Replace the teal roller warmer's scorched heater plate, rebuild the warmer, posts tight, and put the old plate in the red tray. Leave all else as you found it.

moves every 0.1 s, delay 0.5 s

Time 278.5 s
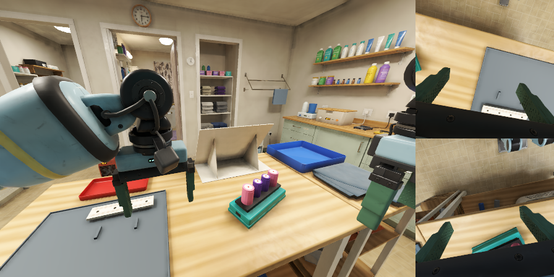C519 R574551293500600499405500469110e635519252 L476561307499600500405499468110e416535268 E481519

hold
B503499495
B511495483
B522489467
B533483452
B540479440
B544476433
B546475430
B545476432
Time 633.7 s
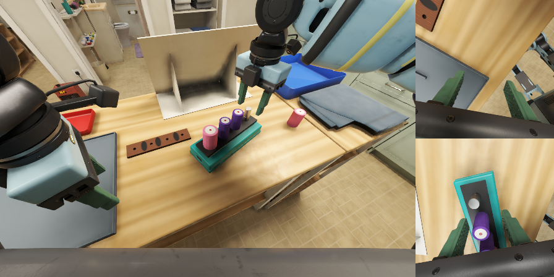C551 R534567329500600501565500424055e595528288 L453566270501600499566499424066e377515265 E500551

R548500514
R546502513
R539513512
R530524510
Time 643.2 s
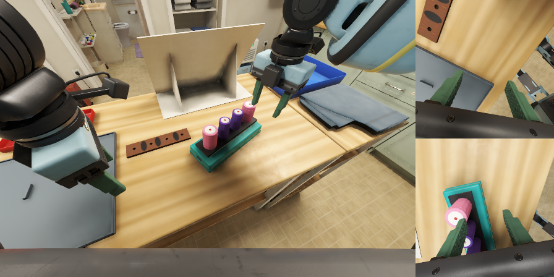C551 R542564322500600501565501424059e605527282 L454566279501600499561499421070e378517268 E500551

R529493459e528500465 L505511545501509500500
R528493461e525499464 L505517536500508500500
R523494467 L503516523501506500500
R515496476 L501509510
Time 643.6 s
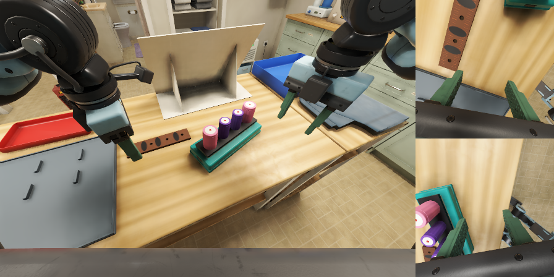C551 R554562305500600501565501424059e620528271 L456571299501600499551499414070e383522275 E500551

R508497486 L500501502501500500503
R503499494 L500500500500500500500
L500500500500500500495
hold
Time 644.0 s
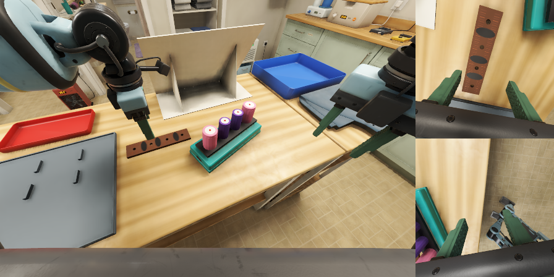C551 R566558288500600501565501424059e632528256 L458576318500600498539498408074e391526281 E500551

hold
hold
hold
L501506501
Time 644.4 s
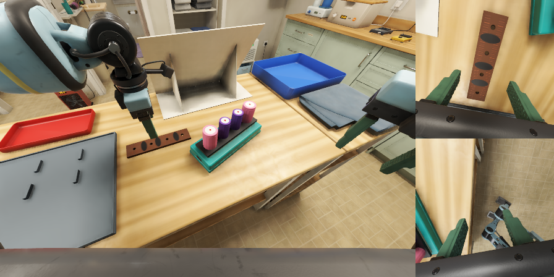C551 R570557281500600501565500424059e635529250 L458578321500600499537499407077e392527282 E500551

L501514501500500500494
L501523500
L500529500
L499530501
L500526501
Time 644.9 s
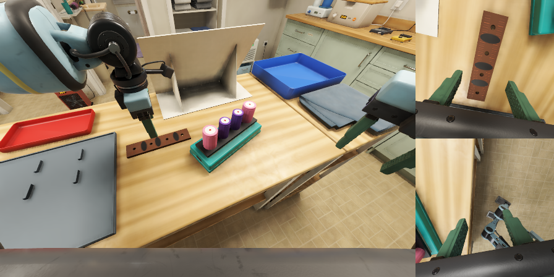C551 R570557281500600500565500424059e635529250 L458578321500600499537499407072e392527282 E500551

L500521500
L500516499500500500503
L500513499e501502501
L500511500500500500495
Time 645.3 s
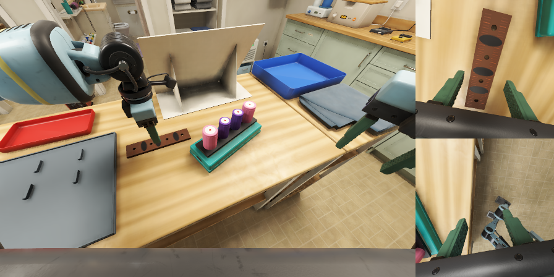C551 R570557281500600500565500424059e635529250 L458589321500600499537499407066e391533283 E500551

L500506500
hold
hold
L501502500500500500479
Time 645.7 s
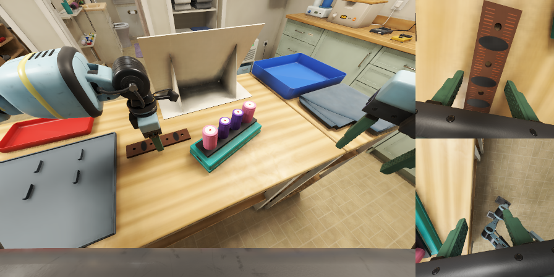C551 R570557281500600500565500424059e635529250 L458597321500600499537499407069e391536284 E500551

hold
hold
hold
L500501500
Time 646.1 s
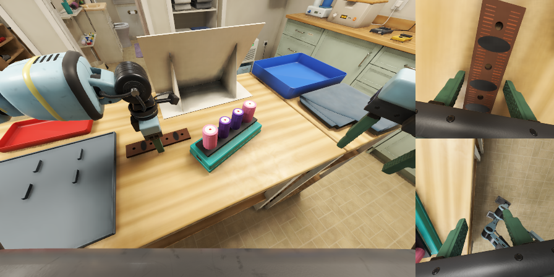C551 R570556281500600501565500424059e635529250 L458598321500600499537499407064e392535284 E500551

L500496500500500500490
L499489500
L500480501
L500475500
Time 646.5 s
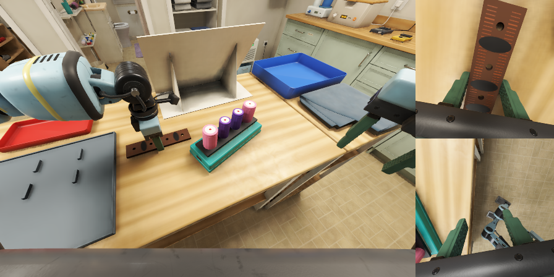C551 R570556281500600501565500424059e635529250 L458598321500600499537499407049e392535284 E500551

L500473500
L500473500
L500478500
L500484500
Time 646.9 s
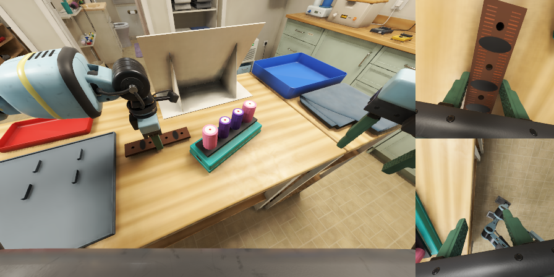C551 R570556281500600500565500424059e635529250 L458595320500600499537499407049e391534284 E500551

L500491500
hold
L500500500
hold
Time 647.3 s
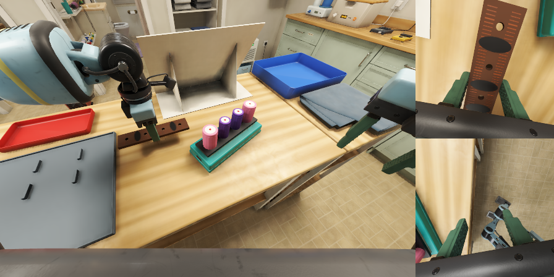C551 R570556281500600500565500424059e635529250 L458583321500600499537499407049e391529283 E500551

L498500500
L492499501
L483498503
L468496506e481499486
L456495507500501500500e475498480
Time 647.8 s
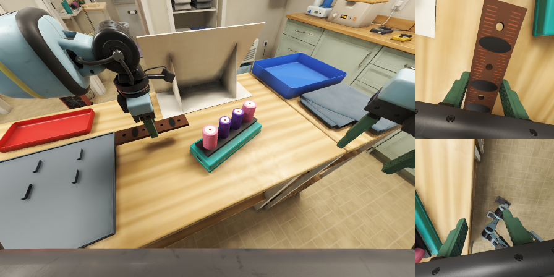C551 R570556281500600500565500424059e635529250 L458581321500600499537499407049e392528283 E500551

L448495507
L446496507
L446495507500501500500
L447495507
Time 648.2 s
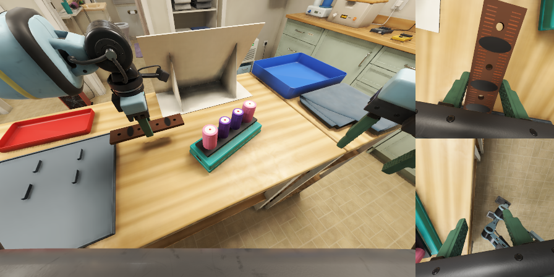C551 R570556281500600500565500424059e635529250 L453581322500600499537499407049e389529281 E500551

L447494507
L447495508500501501500e486500482
L447496508
L447496509500501500500
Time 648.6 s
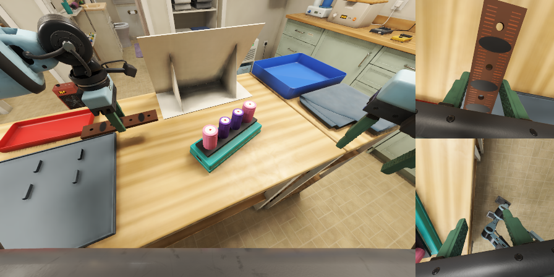C551 R570557281500600500565500424059e635529250 L428579325501600499536499407049e376530270 E500551

L447497509
L446497508500501501500
L446497508
L446496508501501500500e498498496
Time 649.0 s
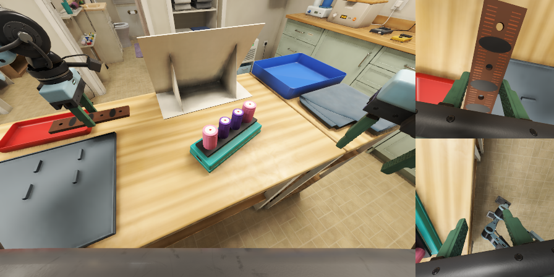C551 R570557281500600501565500424059e635529250 L408577328500600499534499406049e370531264 E500551

L448496507e500496499
L452495507500501501500
L464497506
L477498504
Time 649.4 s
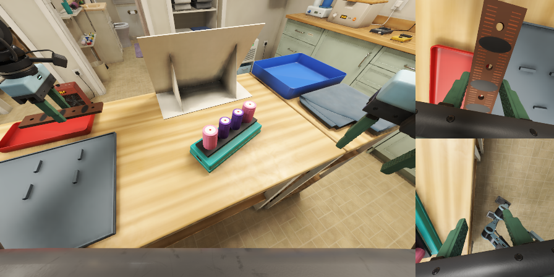C551 R570557281500600501565500424059e635529250 L385576332500600499533499406049e367533259 E500551

L489499502
hold
hold
hold
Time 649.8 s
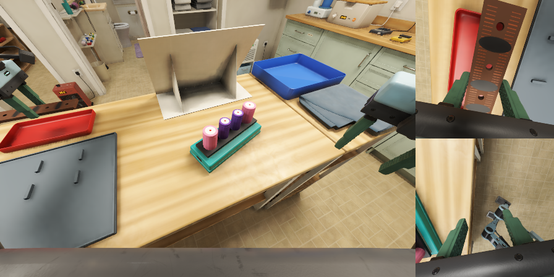C551 R570558281500600501565500424059e636529250 L364575336501600499532499405049e367532260 E500551

L500510501
L499521502
L499535502
L500543502500499500500
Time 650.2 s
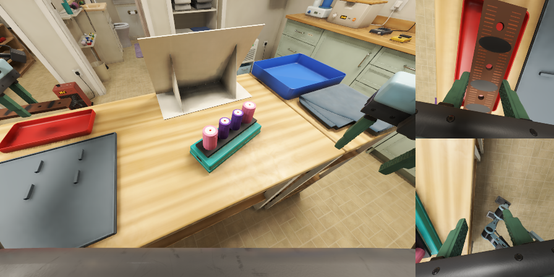C551 R570558281500600500565500424059e636529250 L359575336500600499532499405049e368532261 E500551

L500540501
L501530500
L501519500
L501511500
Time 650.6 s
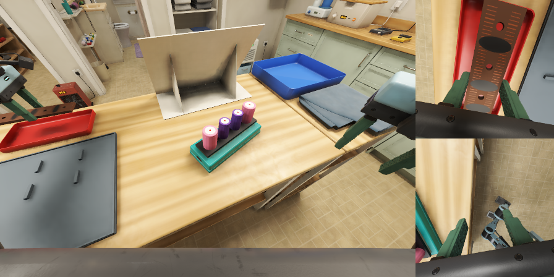C551 R570558281500600500565500424059e635529250 L359581337500600499532499405049e368534261 E500551

L500505500
hold
L500501499500500500500
hold
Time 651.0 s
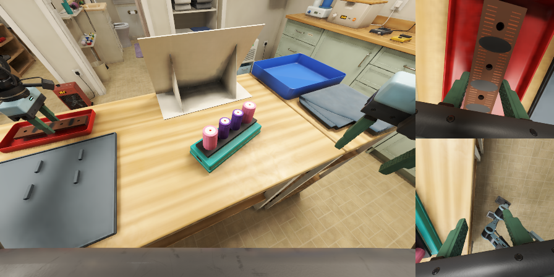C551 R570557281500600500565500424059e636529250 L359597337500600499533499405049e367540261 E500551

hold
L500501500500500500514
L500501500500500500513
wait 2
L500500500
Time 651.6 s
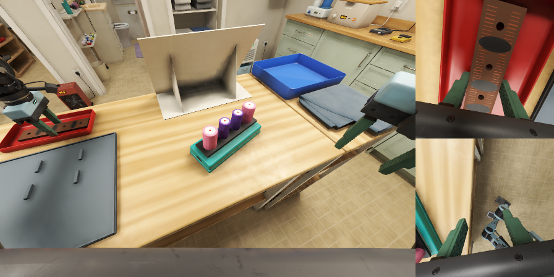C551 R570558281500600500565500424059e635529250 L359598337500600499533499405049e367541261 E500551

L500494500
L501485499
L501472498
L502463496
L507461489
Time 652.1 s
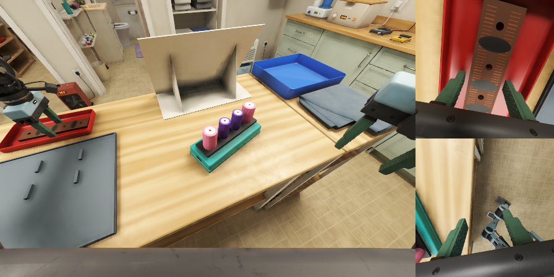C551 R570558281500600500565500424059e635529250 L359598337500600499533499405062e367541261 E500551

L513462482e492486483
L516463478e491487481
L516464479e493490483
L513473484
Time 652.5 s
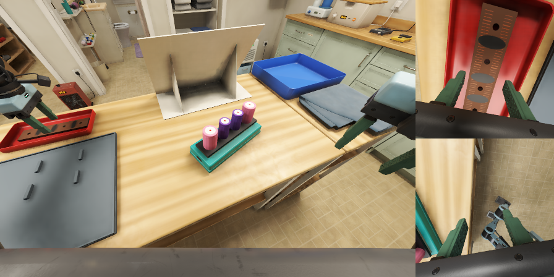C551 R570558281500600500565500424059e635529250 L360588336500600499533499405062e367538260 E500551

L509483489
L504493494
L501498498
L500500500
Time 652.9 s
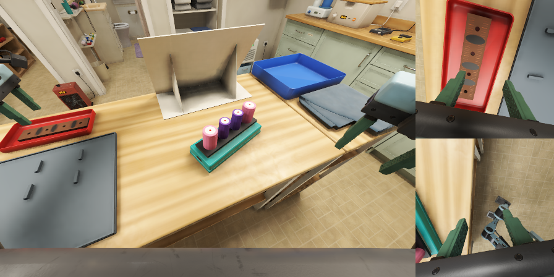C551 R570557281500600500565500424059e635529250 L365574329500600500533500405062e364534254 E500551

hold
hold
hold
hold
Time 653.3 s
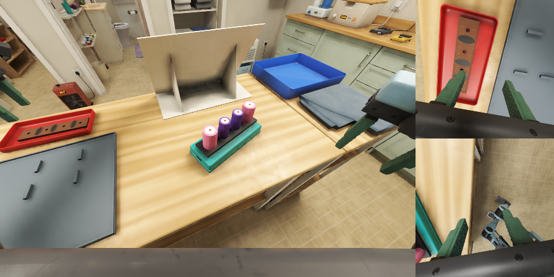C551 R570557281500600500565500424059e635529250 L368567325500600500533500406062e362531251 E500551

hold
hold
hold
hold
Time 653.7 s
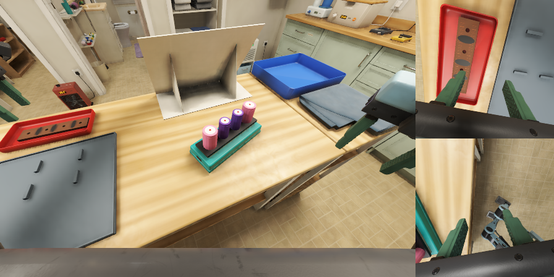C551 R570557281500600500565500424059e635529250 L368567325500600499533499405062e362531251 E500551

hold
hold
hold
hold
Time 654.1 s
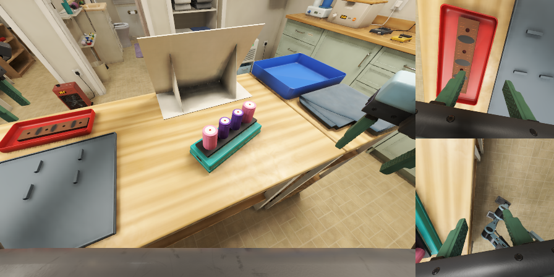C551 R570557281500600500565500424059e635529250 L368567325500600499533499405062e362531251 E500551

done
